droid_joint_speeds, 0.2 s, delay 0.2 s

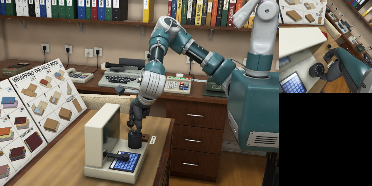R joints 122 18 -116 117 98 -99 160, 434 -57 130, 3 0 -100, 33 -94 1, 51, tips 15 15 124, 24 81 125, 6 81 125, -10 40 65, -21 39 59. Torso joints 646. Camera 355 914 579, 7 -95 -31, -100 -9 3

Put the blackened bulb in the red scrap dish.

[0.11, 0.53, -0.31, 0.27, -0.44, -0.04, 0.24, 0.46, 0.000, 0.000, 0.000, 0.000, 0.000, 0.000, 0.000, 0.000, 0.000, 0.000, 0.000, 0.000, 0.000, 0.000, 0.000, 0.000]
